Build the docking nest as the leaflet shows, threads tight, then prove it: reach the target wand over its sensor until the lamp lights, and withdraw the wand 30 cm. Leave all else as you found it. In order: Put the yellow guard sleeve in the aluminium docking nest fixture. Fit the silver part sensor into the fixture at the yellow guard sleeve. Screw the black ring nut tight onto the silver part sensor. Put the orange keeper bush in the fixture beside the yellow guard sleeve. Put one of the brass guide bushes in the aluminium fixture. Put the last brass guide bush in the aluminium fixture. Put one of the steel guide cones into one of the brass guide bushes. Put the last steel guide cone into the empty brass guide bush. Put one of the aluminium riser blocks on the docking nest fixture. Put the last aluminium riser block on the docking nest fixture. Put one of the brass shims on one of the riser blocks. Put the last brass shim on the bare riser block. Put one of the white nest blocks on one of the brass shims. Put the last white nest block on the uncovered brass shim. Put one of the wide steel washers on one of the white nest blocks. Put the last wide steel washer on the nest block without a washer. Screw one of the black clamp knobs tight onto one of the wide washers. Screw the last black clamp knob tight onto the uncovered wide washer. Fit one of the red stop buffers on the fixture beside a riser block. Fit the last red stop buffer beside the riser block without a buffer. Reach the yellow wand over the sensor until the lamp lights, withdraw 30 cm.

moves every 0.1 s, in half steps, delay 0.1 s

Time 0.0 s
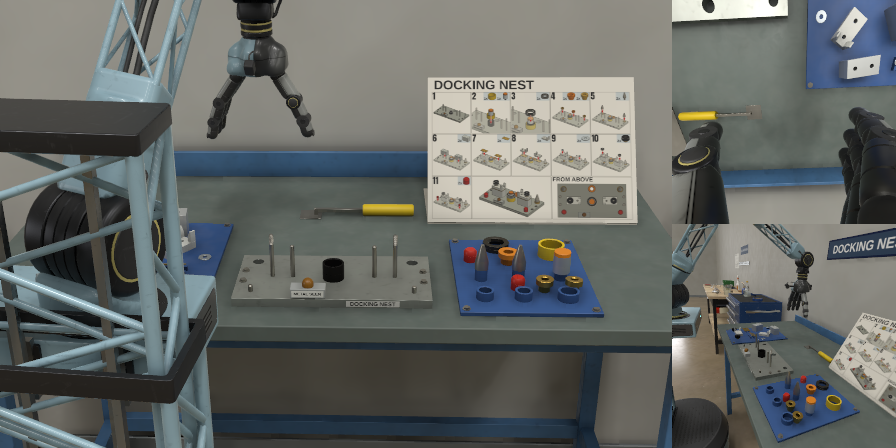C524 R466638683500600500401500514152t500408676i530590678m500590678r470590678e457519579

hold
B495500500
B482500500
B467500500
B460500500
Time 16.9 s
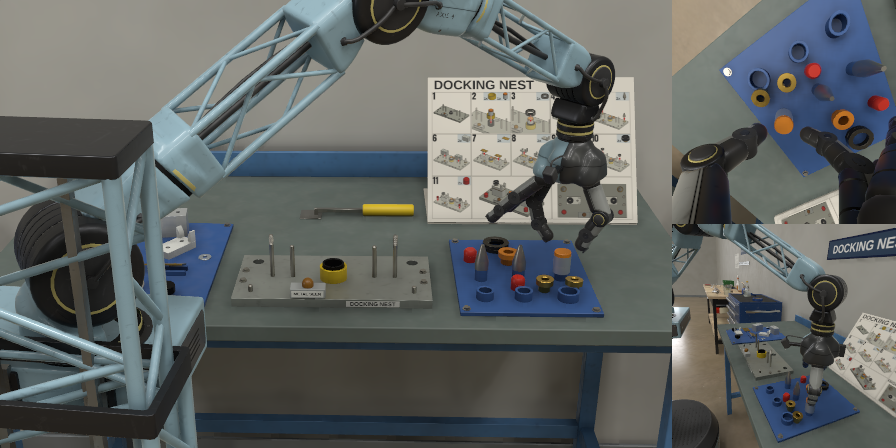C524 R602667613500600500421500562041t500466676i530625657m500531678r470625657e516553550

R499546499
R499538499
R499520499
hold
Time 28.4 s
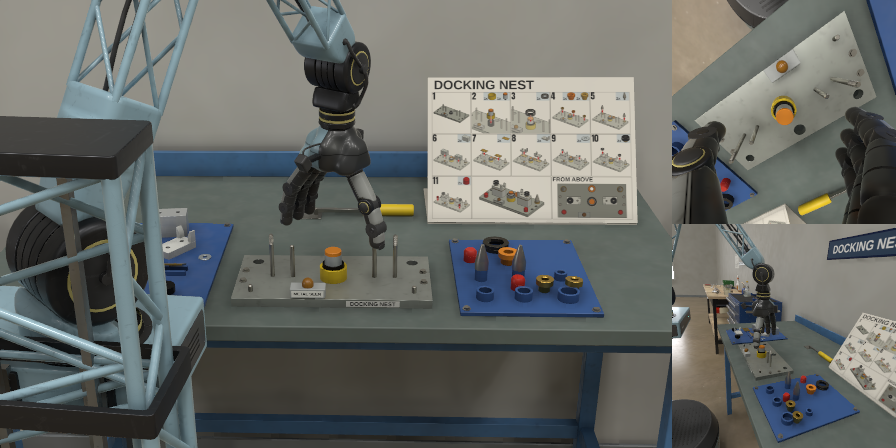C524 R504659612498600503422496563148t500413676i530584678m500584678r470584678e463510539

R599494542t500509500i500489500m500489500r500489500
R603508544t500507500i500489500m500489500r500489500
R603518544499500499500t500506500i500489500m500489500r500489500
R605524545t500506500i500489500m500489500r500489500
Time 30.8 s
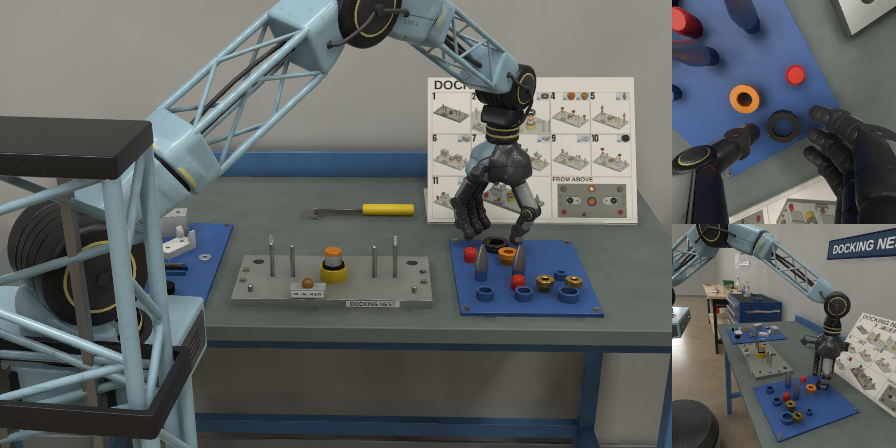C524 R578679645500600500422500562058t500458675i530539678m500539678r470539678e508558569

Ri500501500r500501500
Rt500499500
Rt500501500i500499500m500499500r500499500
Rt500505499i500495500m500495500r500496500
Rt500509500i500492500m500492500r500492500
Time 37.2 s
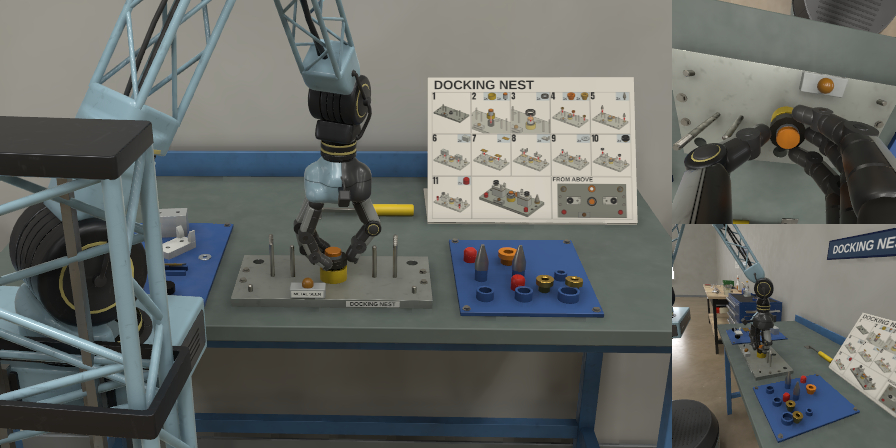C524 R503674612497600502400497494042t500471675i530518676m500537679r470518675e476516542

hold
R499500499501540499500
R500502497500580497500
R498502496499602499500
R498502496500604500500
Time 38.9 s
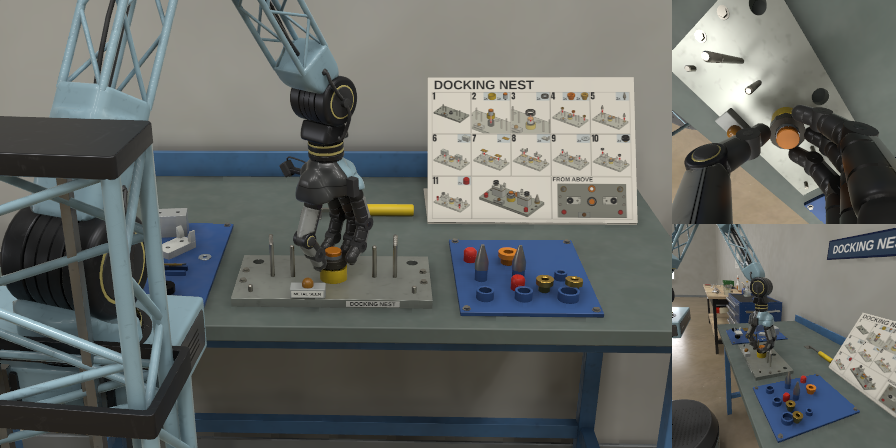C524 R501674611503600500574498568042t500471676i530518676m500536679r470518676e450514557

R500502503500602500500
R500502503500604500500
R500502503500606500500
R500502503499606499500
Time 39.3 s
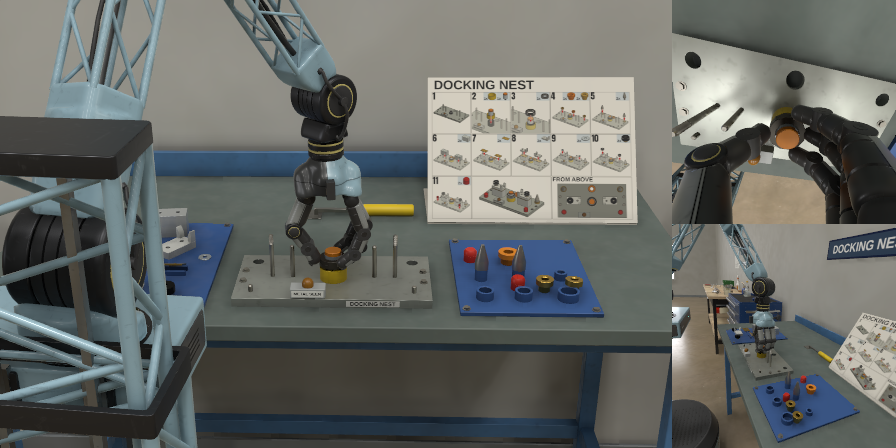C524 R500674612502600498600497492042t500471676i530518676m500536679r470518676e441517565

R503502503499606501500
R503502503499608501500
R504502501500610500500
R504502501499612499500
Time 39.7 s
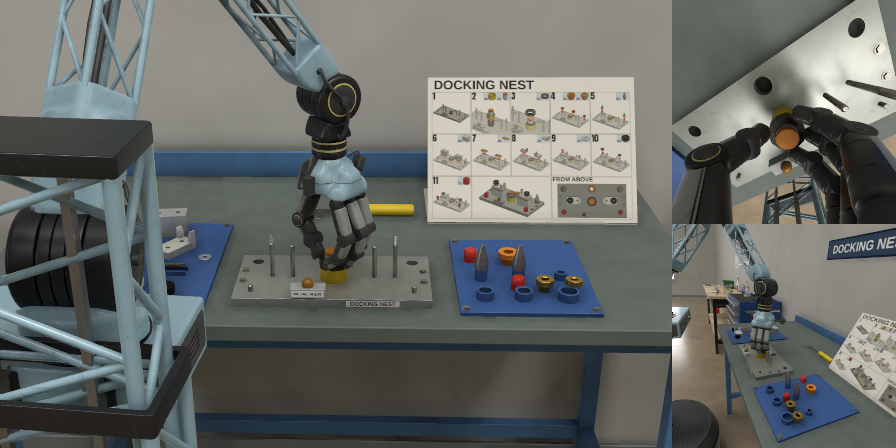C524 R501674613500600497567498426042t500470676i530517676m500536679r470518676e435520572

R504502501500612500500
R506502500500612500500
R504502498500614500500
R504502498499608499500t500516495i500498499m500479494
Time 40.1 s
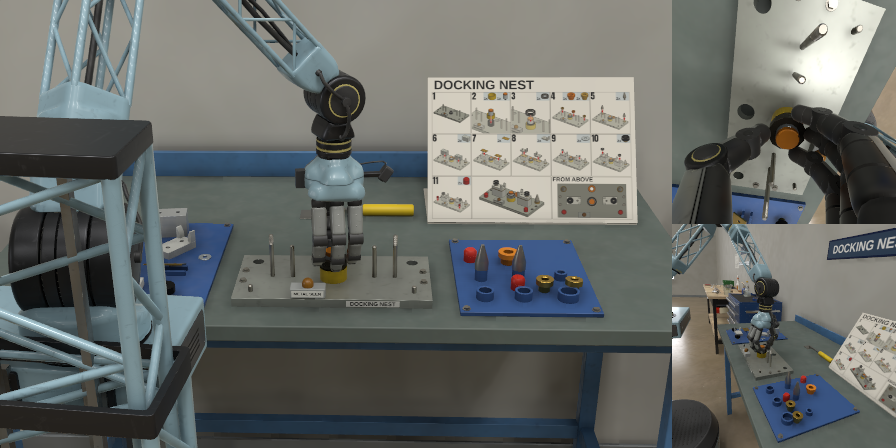C524 R502674613498600498505498400042t500470676i530517676m500536679r470518676e430523577

R504502498499574499500t500506499i500499500m500492499
R501500499t500499500i500501500m500500501r500501500
Rm500501500
Rt500499500i500501500r500501500
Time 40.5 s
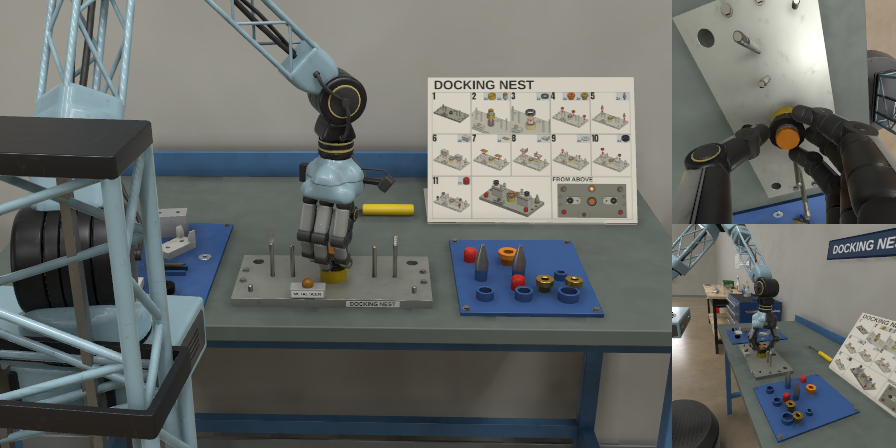C524 R502674613497600498462498407045t500469676i530518676m500538679r470518676e424527582

Ri500502500m500500499r500502500
R500500500500500500500t500498499i500503500m500502499r500504500
Rt500494499i500511501m500506499r500511501
Rt500490500i500516502m500508500r500519502
Rt500493500i500514502m500504500
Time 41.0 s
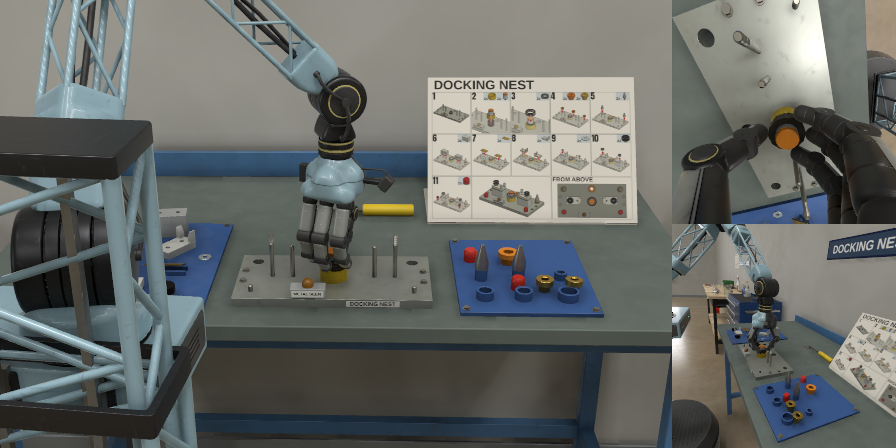C524 R502674613497600498462497407050t500467676i530522676m500540678r470522676e424527582

Rt500497500i500509501m500501500r500509501
R500498500501494499500m500497500
R497494497504484496500i500502500
R496492496504466496500m500496499
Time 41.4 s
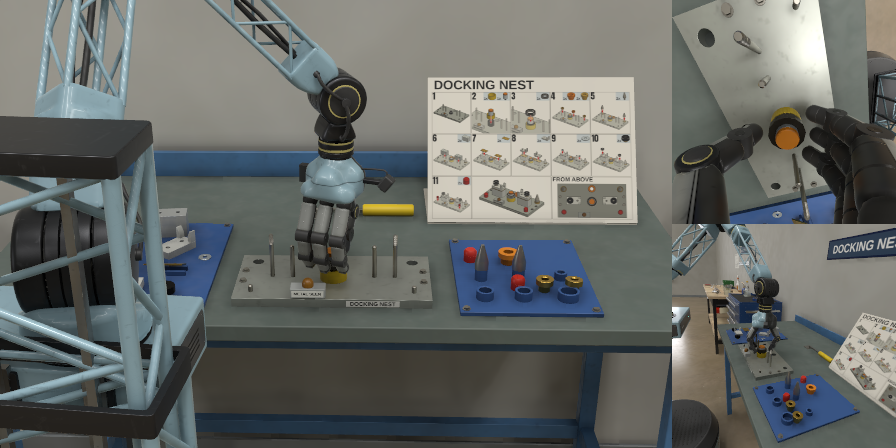C524 R502674613498600498464498407060t500460676i530536678m500544678r470537677e424527582

R496490496503440497500m500496499
R500492500501416499500
R500494500500402500500m500497500
R499498499500396500500
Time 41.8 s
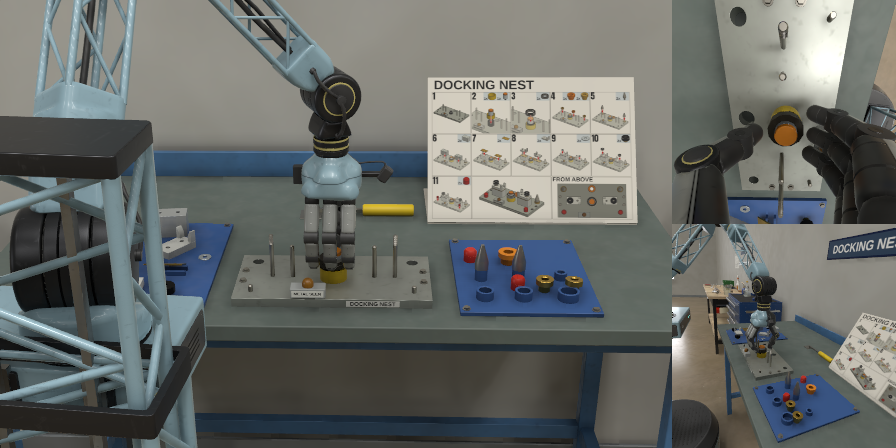C524 R502672612500600500501500400056t500461676i530536678m500540678r470537677e427522575

R497500500500392500500
R497500497500392500500
R497498497500392500500
R497498497499394501500
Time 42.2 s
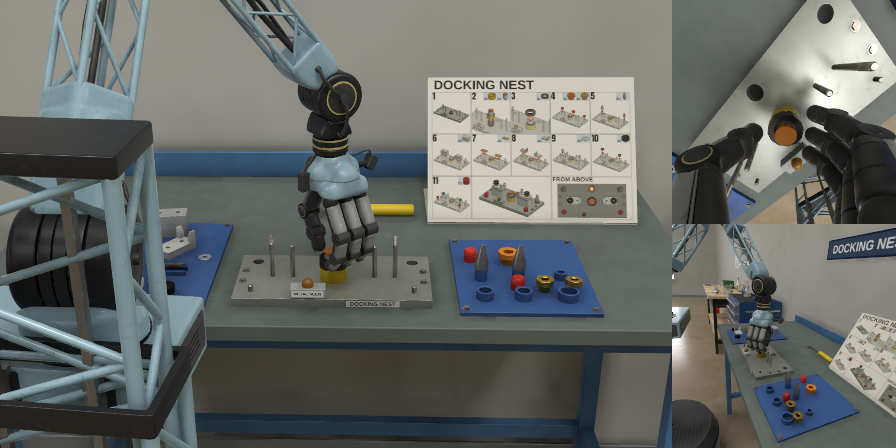C524 R501672612500600500569500427054t500461676i530536678m500538678r470537677e435518569

R500500497499394501500
R500500497500394500500
R500500497501394501500
R500500497501396501500
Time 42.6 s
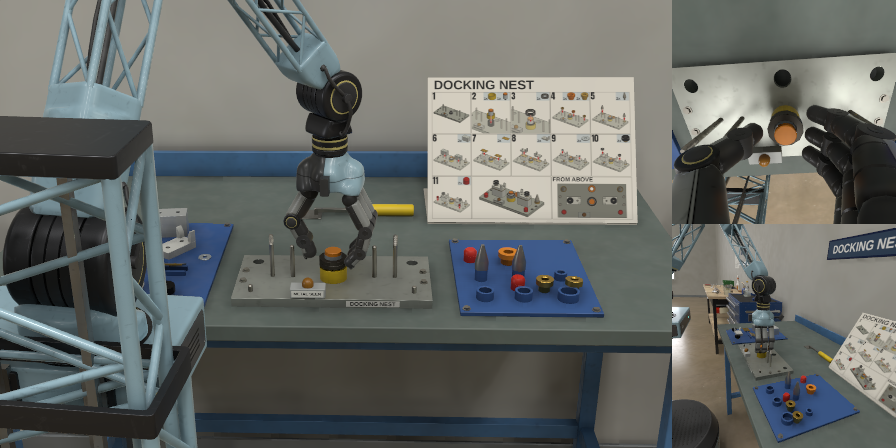C524 R501672612500600500600500494054t500461676i530536678m500538678r470537677e443516563

R503500497499396501500
R503500497500398500500
R501498499500398500500
R501500499500398500500
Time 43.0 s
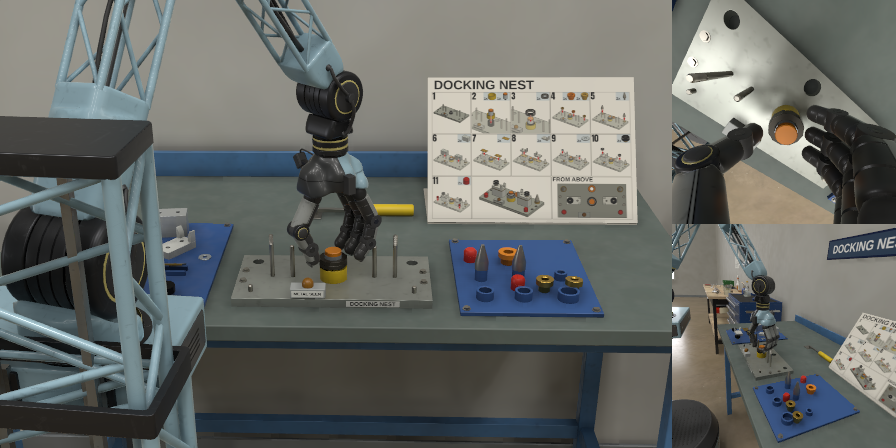C524 R501672611500600500578500562054t500461676i530536678m500538678r470537677e449514558

R501500499499398501500
R501500499499398501500
R504498498500398500500
R503500500500398500500
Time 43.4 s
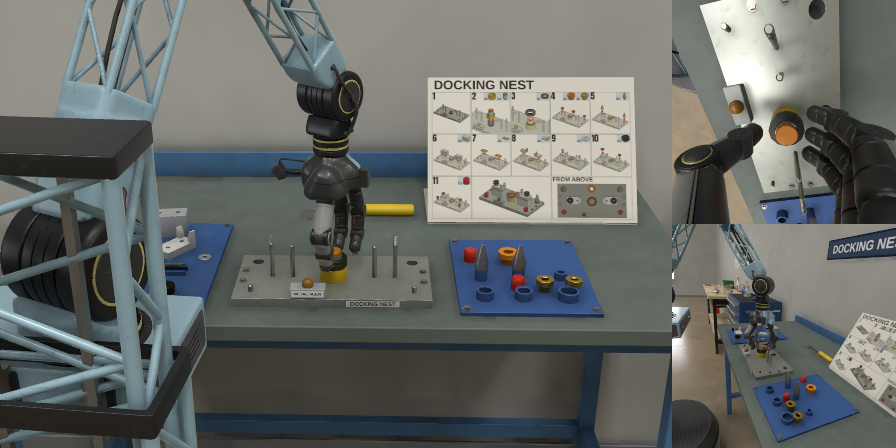C524 R501672611500600499518501598054t500461676i530536678m500538678r470537677e455514554

R501500501500398500500
R501500501500398500500
R501500501501398501500
R503500500499398501500
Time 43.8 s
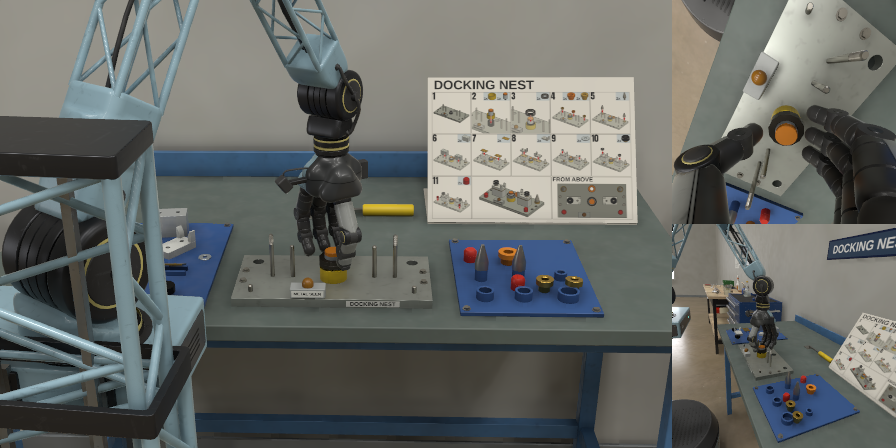C524 R502672611501600500448501586054t500461676i530536678m500538678r470537677e461514550

R503500503499398501500
R502500504500398500500
R500500503501398501500
R500500503500398500500e526504483
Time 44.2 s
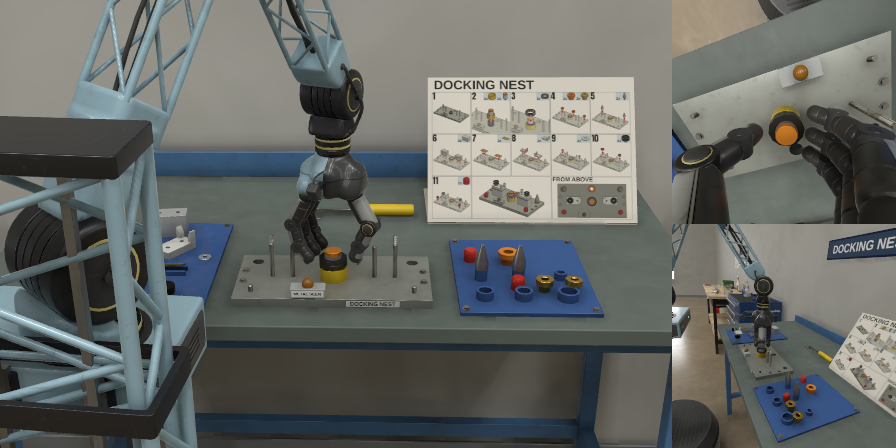C524 R502672611501600499405501530054t500461676i530536678m500538678r470537677e468514546

R500500503500396500500
R497500503500394500500
R499500501501400501500t500501500i500499500m500499500
R500510500501436501500t500505500i500496500m500496500r500496500
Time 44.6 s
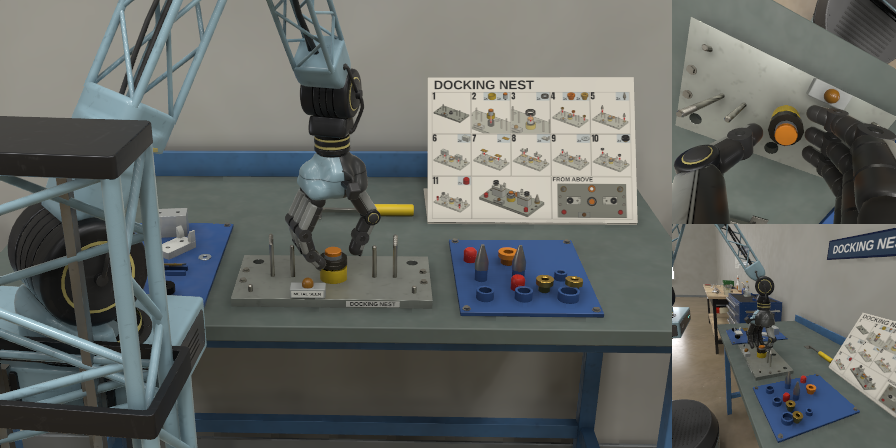C524 R502672612501600500409501459054t500461676i530536678m500538678r470537677e474516542

R500518500500474500500
R499518501i500496500m500496500
R499510501500508500500t500505500i500496500m500501500r500496500
R501504499500544500500i500496500
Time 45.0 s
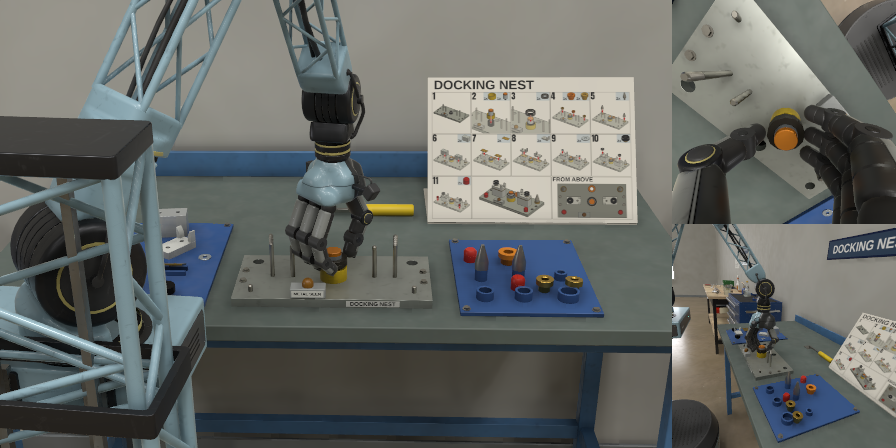C524 R502675612501600500425500434048t500465676i530533678m500536678r470533677e478517541

R501502499500582500500r500496500
R501500499500604500500t500506499m500496500r500499500
R500500497500608500500t500514496i500495499m500491499r500495499
R501500496500608500500t500522492i500491497m500486497r500492497
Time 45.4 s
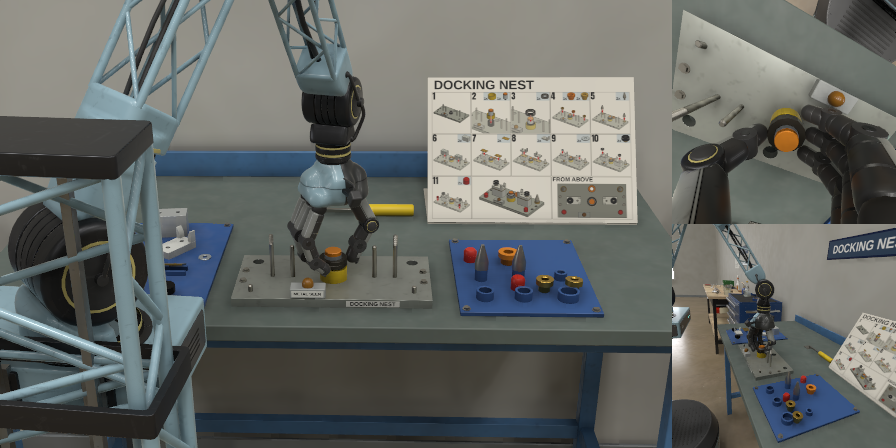C524 R502675612500600500403500475047t500467676i530529678m500537678r470530677e474517545

R498500496499606499500t500520493r500492498
R497500497499606499500t500518495i500493499m500485497r500494499
R494500498500608500500t500514496i500498500r500498500
R496500499500608500500t500511497i500500501m500488498r500501501
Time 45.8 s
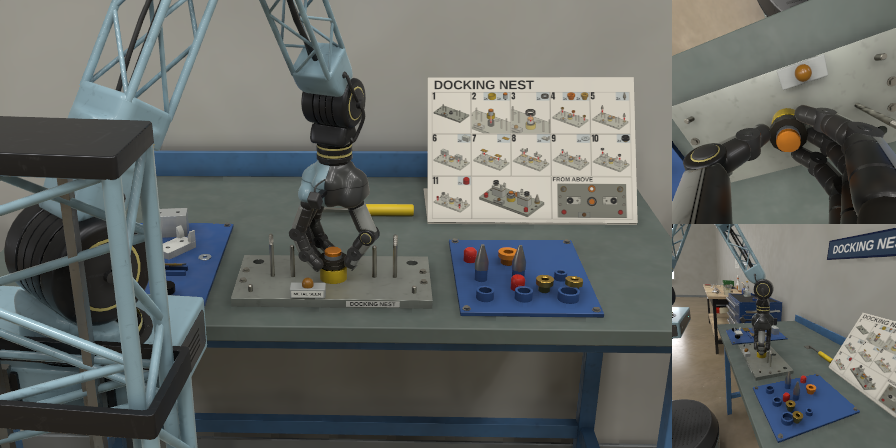C524 R503675611500600500412500548042t500472675i530521675m500537678r470522675e467516549

R494500500499608499500t500509497i500503501m500489498r500503501
R496500502499606499500t500505499i500504502m500491499r500504502
R496500502499606499500t500504499i500504501m500492499r500504501
R496500502500608500500t500503499i500504501r500504501
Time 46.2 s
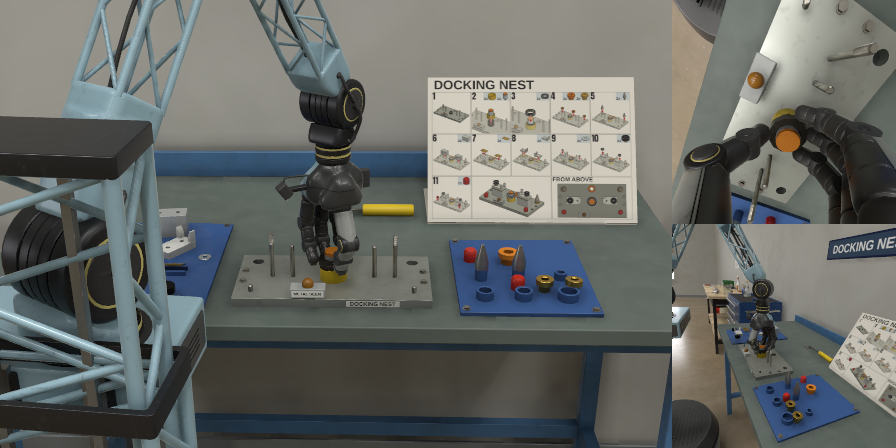C524 R502675611500600500469500595043t500471675i530523676m500537678r470524676e460515553

R496500502500608500500t500503499m500493499
R499500501500608500500t500504499m500493499
R499502501499608499500t500507499i500499500m500492499r500499500
R499500501499608499500t500509498m500491499
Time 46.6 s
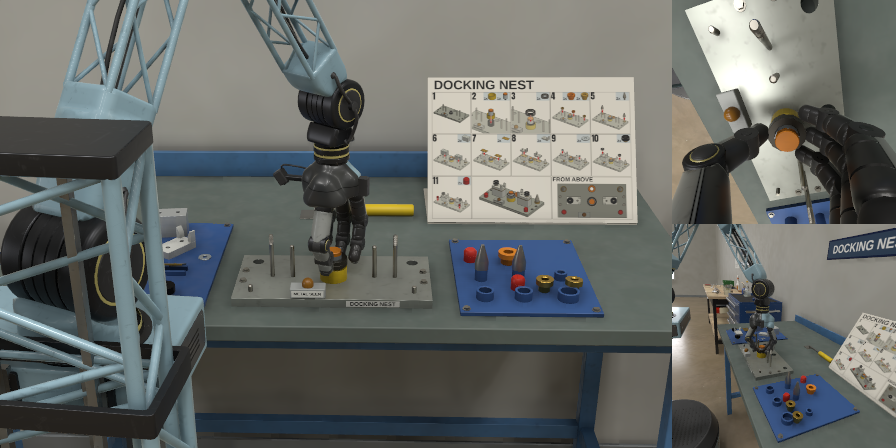C524 R501675611499600500551500586044t500469676i530526677m500536678r470527677e452516559

R497500503499606499500t500510497i500498499r500498499e458506529
R499502501500606500500m500491498
R500502503500608500500t500508498m500492498
R501500501500608500500t500507499i500501501r500501501
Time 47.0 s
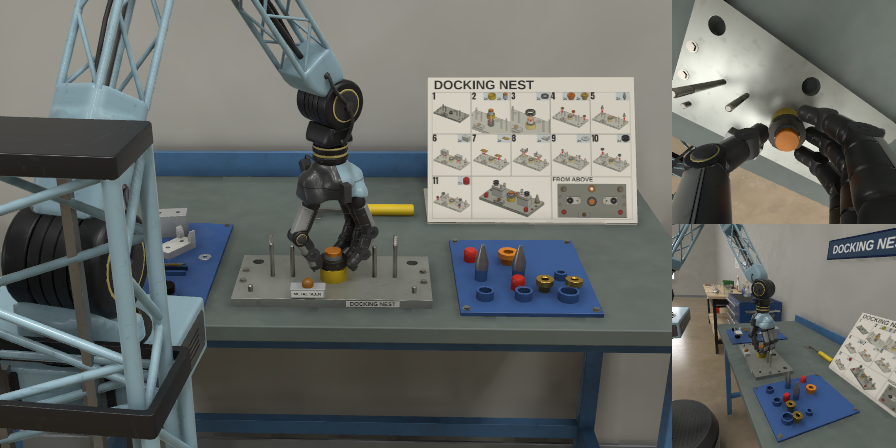C524 R501675611500600500593501537043t500470675i530524677m500536679r470526677e446517563

R503500503499608499500
R503500503499608499500
R503502503499606499500t500507498m500493499
R504502501501606499500t500505499i500501500m500494499r500501500
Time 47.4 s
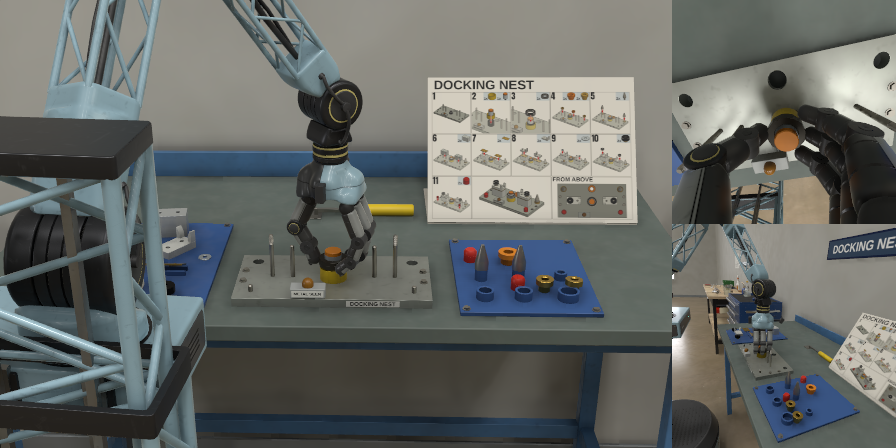C524 R501675612499600500593501462044t500469676i530525678m500536678r470527677e439519569

R504502501501608499500
R503502500500608500500t500504499
R504502498499608499500i500501500m500495499r500501500
R504502498499608499500
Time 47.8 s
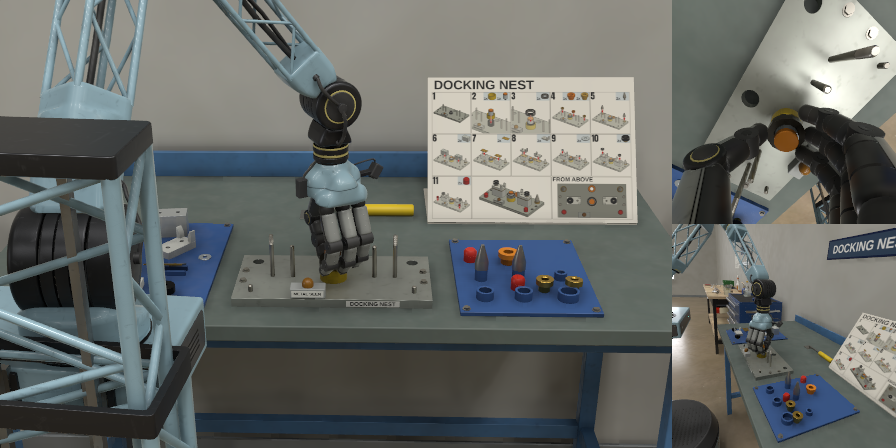C524 R501675612500600501542501409044t500468676i530526678m500536678r470527677e431522575

R504500498499608499500t500506498m500494499e450532544
R504500498500594500500t500504499m500496500
R503500497500556500500t500501500m500499500
R501500499500520500500t500499500m500500499
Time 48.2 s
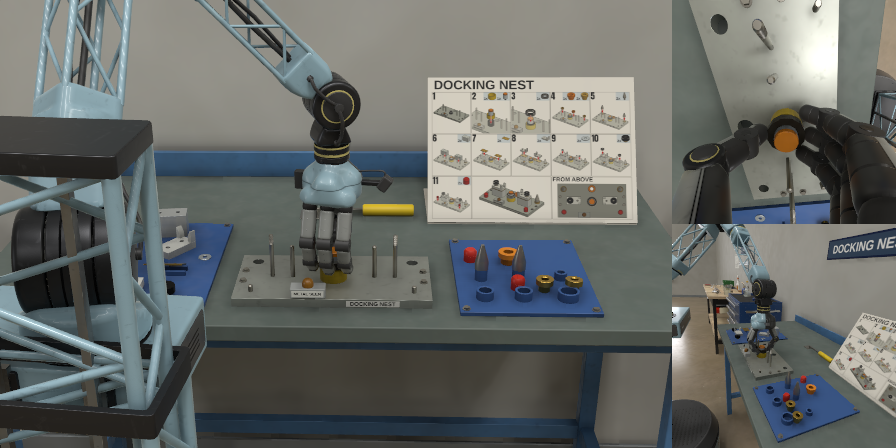C524 R502675613500600501471501404044t500468676i530527678m500536678r470528678e422527583

R501500499t500499500i500501500m500501500r500501500
Rt500499500
Rt500498500i500502500m500501500r500502500
Rt500496500i500504500m500504500r500504500
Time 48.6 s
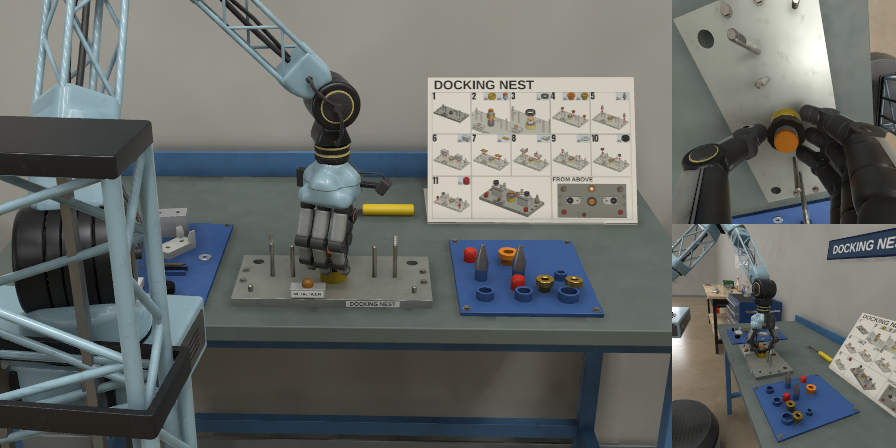C524 R502675612500600501462501407047t500466676i530527678m500537678r470529678e421528583

Rt500493500i500509500m500505500r500507500
Rt500495499m500503499r500507500
Rm500500499
Rt500499500m500498500
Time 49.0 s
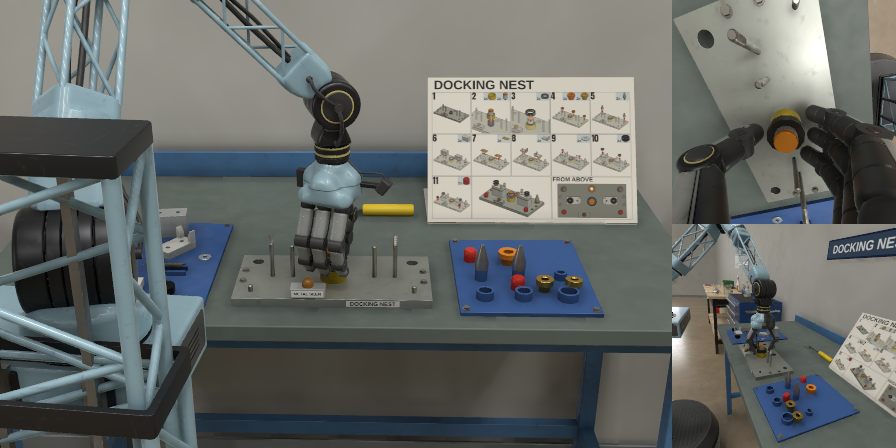C524 R502675612500600501462501407057t500461676i530535678m500541678r470535678e421528583

R500494500500492500500m500498500
R500486500500480500500m500497500
R499484499500458500500
R497486500500432500500m500498500
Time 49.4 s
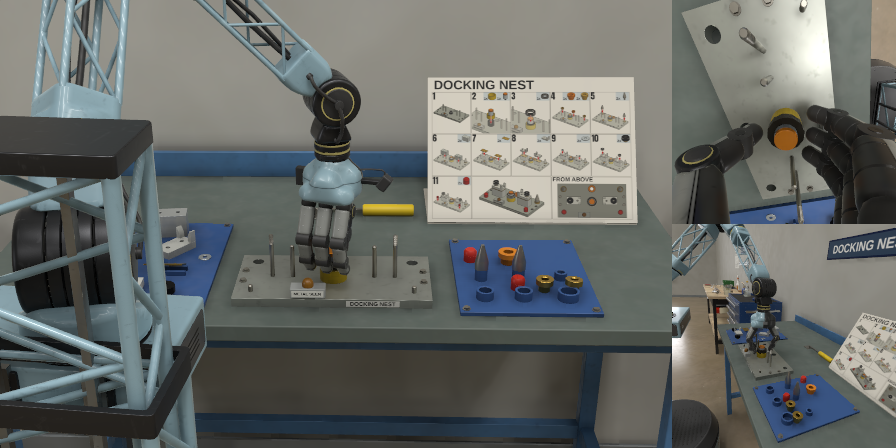C524 R502674612500600501471501404055t500460676i530537678m500539678r470537678e421527582

R497492500500412500500
R497496500500400500500
R497500500500394500500
R497500500499392501500
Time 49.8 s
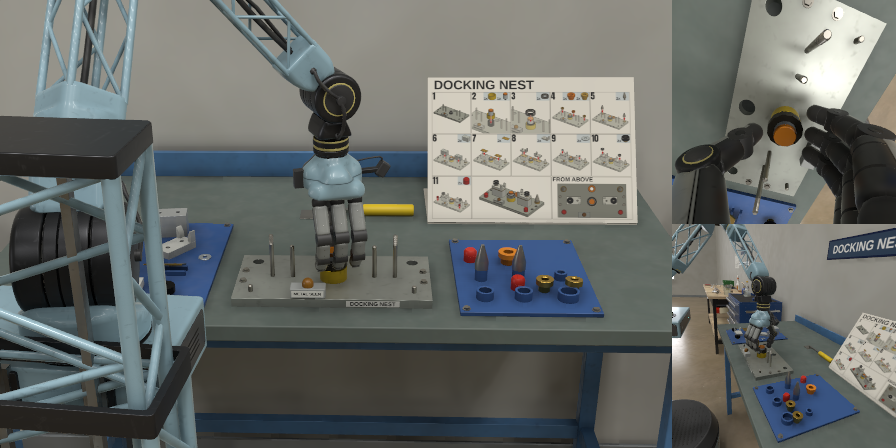C524 R501672612500600501533500406053t500460676i530537678m500537678r470537678e427522575

R497498497499392501500
R499498499500392500500
R500498497500394500500
R500500497500394500500
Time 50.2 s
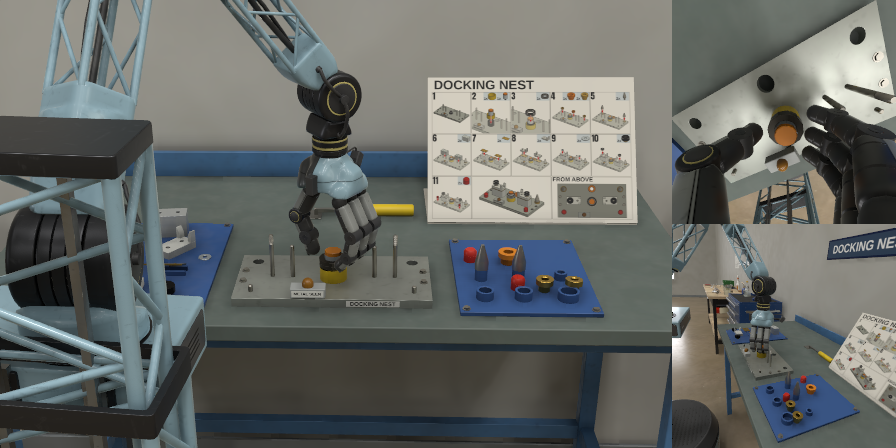C524 R501672612500600500589500454053t500460676i530536678m500537678r470537678e436518569

R500500497500394503500
R500500497501394501500
R501500496500396500500
R500500497500398500500
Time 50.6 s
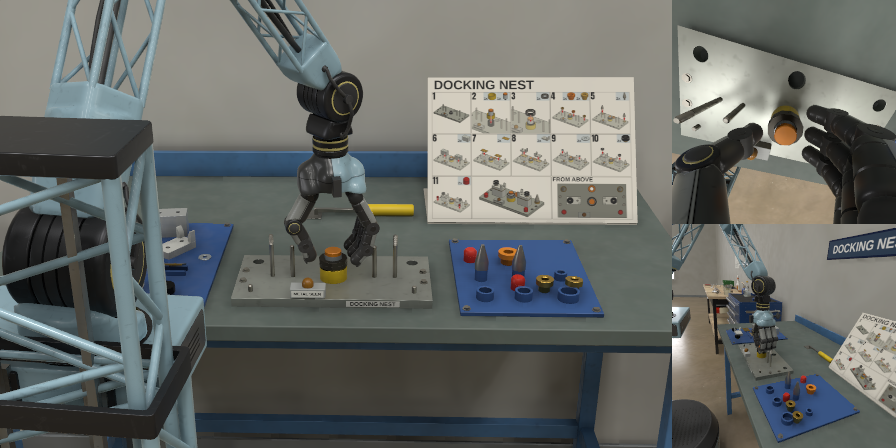C524 R501672611500600500596500527053t500460676i530536678m500537678r470537678e443516563

R501498499499398501500
R503498497500398500500
R503500497500398500500e524498482
R501500499500398500500
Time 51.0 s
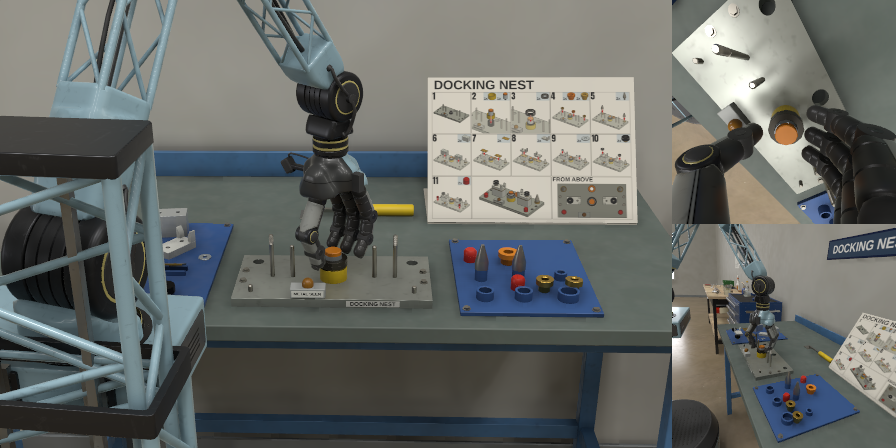C524 R501672611501600500555500584053t500460676i530536678m500537678r470537678e450514558

R503500500499396501500
R503500500499396501500
R503500500500398500500
R501500501500398500500
